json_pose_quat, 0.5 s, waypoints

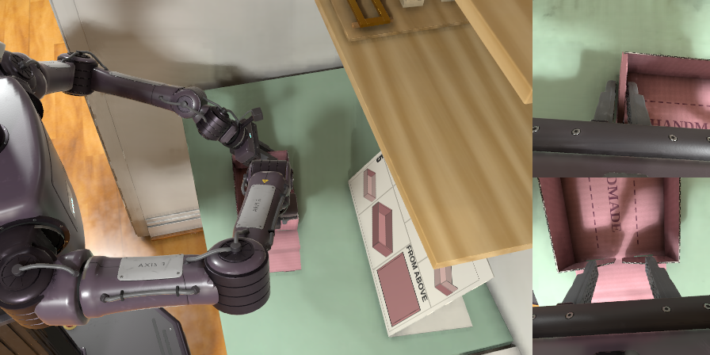R 527 -29 61, 8 25 -97, 96 -27 1, 57. L 608 166 33, 66 -17 -73, -25 -97 0, 13. Base. Camera 260 -675 1215, 21 54 -81, 93 -36 1
{"right": {"position": [0.527, -0.029, 0.061], "rotation": [0.076, -0.789, -0.601, -0.106], "gripper": 0.057}, "left": {"position": [0.608, 0.166, 0.033], "rotation": [0.047, 0.922, -0.118, 0.365], "gripper": 0.013}, "base": [0.000, 0.000, 0.000]}

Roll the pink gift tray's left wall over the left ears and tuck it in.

{"right": {"position": [0.525, -0.031, 0.048], "rotation": [0.075, -0.789, -0.601, -0.097], "gripper": 0.060}, "left": {"position": [0.609, 0.166, 0.033], "rotation": [0.047, 0.924, -0.119, 0.361], "gripper": 0.000}}
